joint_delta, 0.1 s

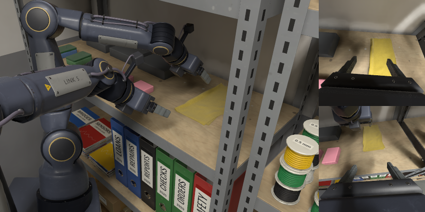R joints -82 26 -16 99 -37 33 47, 321 227 1051, 56 52 -64, 68 -73 0, 90. L joints 18 -4 15 102 -57 52 59, 459 420 1051, 51 48 -71, 69 -73 0, 90. Torso joints 389. Camera 332 -462 1485, 1 85 -53, 100 0 1

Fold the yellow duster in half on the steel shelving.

done
